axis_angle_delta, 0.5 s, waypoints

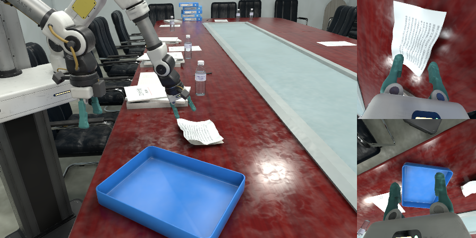R 399 49 230, 0 -1 -100, -59 81 0, 72. L 380 434 109, 22 29 -93, -55 -75 -37, 52. Camera 1015 -258 535, -62 65 -44, 72 69 -2

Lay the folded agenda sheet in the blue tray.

right position: 0.0 0.0 0.0
left position: -1.0 -3.1 -3.3; rotation: 0.82 -0.57 0.02 20.0; gripper: 4.7
